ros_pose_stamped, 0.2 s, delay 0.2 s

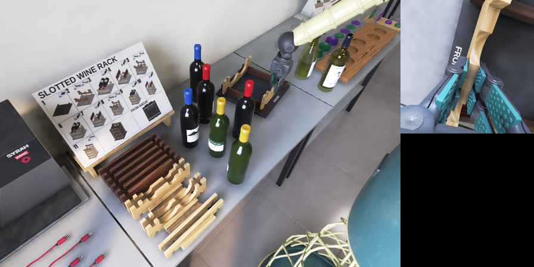R 674 -459 888, 1 0 -100, 99 13 1, 12. Base. Camera 276 491 1708, 43 -46 -77, -73 -68 0
pose: {position: {x: 0.6742, y: -0.4589, z: 0.8880}, orientation: {x: 0.660, y: 0.751, z: 0.003, w: 0.003}}
gripper: {position: 0.0115}
base: {forward: 0.0000, left: 0.0000, turn_left: 0.000}

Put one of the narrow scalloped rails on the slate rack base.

pose: {position: {x: 0.6739, y: -0.4588, z: 0.8777}, orientation: {x: 0.661, y: 0.751, z: 0.003, w: 0.003}}
gripper: {position: 0.0000}
